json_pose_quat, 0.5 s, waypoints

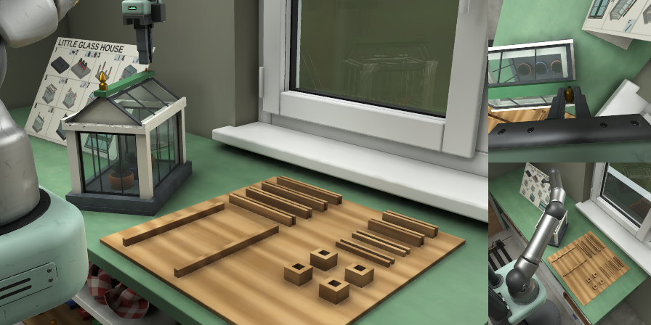R 559 426 1046, 0 0 -100, 83 56 0, 14. Camera -117 -582 1209, 66 68 -32, 72 -69 0
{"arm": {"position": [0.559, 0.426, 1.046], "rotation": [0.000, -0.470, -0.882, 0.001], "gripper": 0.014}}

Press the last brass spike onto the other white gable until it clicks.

{"arm": {"position": [0.560, 0.426, 1.039], "rotation": [0.000, -0.467, -0.884, 0.001], "gripper": 0.000}}
